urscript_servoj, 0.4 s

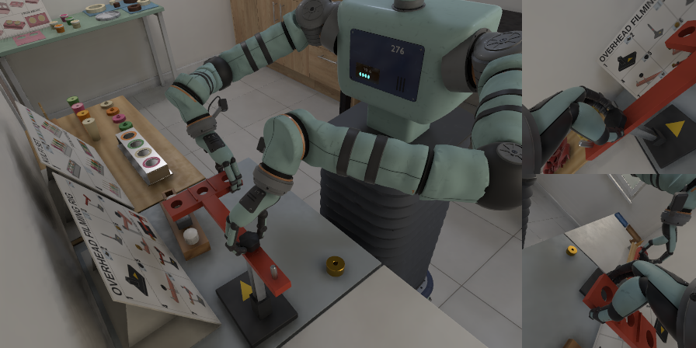R joints 57 44 -37 96 115 -92 -4, 485 -101 230, 0 0 -100, 13 99 0, 51, tips 13 8 105, 20 71 106, 5 71 105. L joints 79 44 -63 94 81 -94 92, 573 90 260, -1 1 -100, -100 5 1, 29, tips 12 -19 104, 20 -61 105, 5 -60 104. Torso joints 305. Base. Camera 796 450 761, -45 -62 -64, -76 65 -9
servoj([0.9935, 0.7725, -0.6545, 1.6714, 2.0118, -1.6018, -0.0766]) # right
rq_move(94) # right
set_thumb([0.013, 0.008, 0.105]) # right
set_index([0.020, 0.071, 0.106]) # right
set_middle([0.005, 0.071, 0.105]) # right
servoj([1.3857, 0.7602, -1.1021, 1.6405, 1.4111, -1.6410, 1.6090]) # left
rq_move(164) # left
set_thumb([0.012, -0.019, 0.104]) # left
set_index([0.020, -0.061, 0.105]) # left
set_middle([0.005, -0.060, 0.104]) # left
set_torso([0.305])
set_base([0.000, 0.000, 0.0000])

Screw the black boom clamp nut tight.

servoj([0.9949, 0.7733, -0.6549, 1.6717, 2.0128, -1.6030, -0.0754]) # right
rq_move(140) # right
set_thumb([0.014, 0.028, 0.103]) # right
set_index([0.019, 0.061, 0.104]) # right
set_middle([0.005, 0.060, 0.103]) # right
servoj([1.2651, 0.7918, -0.9187, 1.4861, 1.7465, -1.3111, 0.3655]) # left
rq_move(211) # left
set_thumb([0.015, -0.046, 0.094]) # left
set_index([0.018, -0.046, 0.102]) # left
set_middle([0.004, -0.048, 0.100]) # left
set_base([0.000, 0.000, 0.0002])
